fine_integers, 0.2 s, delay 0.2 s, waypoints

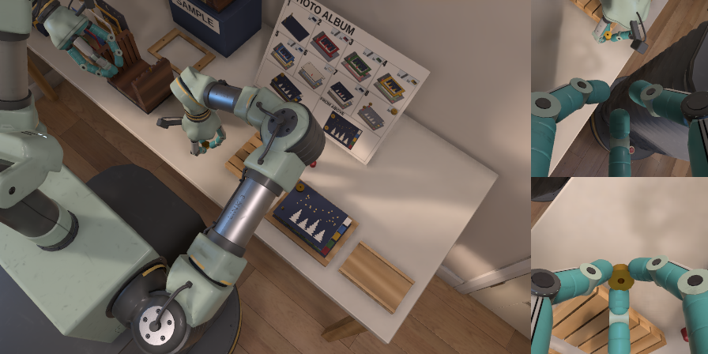R 395 84 870, 0 0 -100, 96 28 0, 15, tips 0 -15 146, 15 8 146, -13 7 146. L 329 279 1080, 17 -73 -67, -38 -67 63, 19, tips 0 18 147, 15 -9 147, -15 -9 147. Base. Camera 84 -362 1802, 33 26 -91, 65 -76 2
39521,8351,87000,18775,25157,25,1537,0,-1487,14591,1477,835,14622,-1339,722,14594,32860,27905,107994,23028,-3777,4007,1936,0,1768,14685,1538,-878,14664,-1534,-872,14667,0,0,0

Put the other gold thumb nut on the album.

39644,542,89000,17957,25758,49,54,0,-473,14095,132,92,13891,-40,40,13815,32858,27949,108009,23065,-3692,3939,1975,0,1781,14687,1561,-902,14677,-1558,-897,14679,2,69,3
